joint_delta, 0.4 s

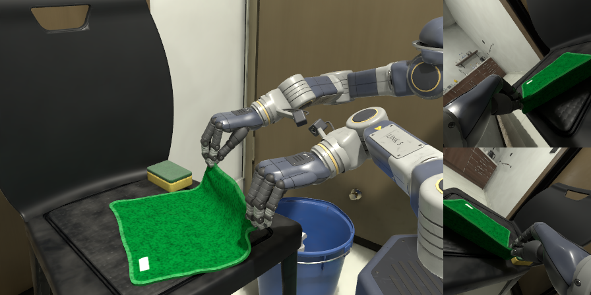R joints 57 72 -87 109 28 -47 50, 582 -157 516, 47 12 -88, 85 23 48, 0, tips 16 44 125, 24 52 126, 4 50 126, -12 47 121, -27 49 109. L joints 23 85 -95 112 20 -101 99, 522 73 516, 44 10 -89, -87 -21 -46, 0, tips 14 -41 126, 22 -53 126, 3 -49 127, -12 -47 121, -27 -49 109. Torso joints 67. Camera 626 703 904, -7 -92 -38, -100 7 0

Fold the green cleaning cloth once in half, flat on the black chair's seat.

R597412413563407521495500t501522492i496486494m501493496r500500500l499500500 L469431407539414446576500t503477492i497514495m501507496r500499500l500500500 T501
